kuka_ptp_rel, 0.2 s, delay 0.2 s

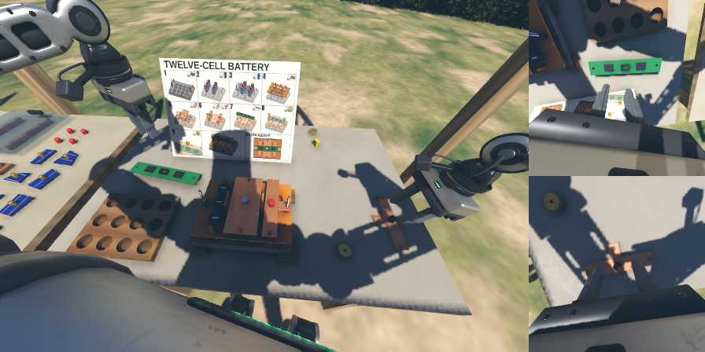R joints 97 61 -114 104 -76 64 -65, 414 -244 53, -5 27 -96, 98 21 1, 50. L joints 112 80 -103 107 96 -97 14, 380 401 182, -1 0 -100, 22 97 0, 27. Torso joints 427. Base. Head 16 50. Camera 114 22 445, 61 18 -77, 28 -96 0

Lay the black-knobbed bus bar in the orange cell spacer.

R: PTP_REL {A1 0.05, A2 -0.51, A3 -1.58, A4 -0.38, A5 0.00, A6 -1.52, A7 -0.34}
L: PTP_REL {A1 -0.26, A2 0.09, A3 -0.19, A4 0.10, A5 -0.19, A6 0.42, A7 -0.02}
SET_torso({t1 2.6})
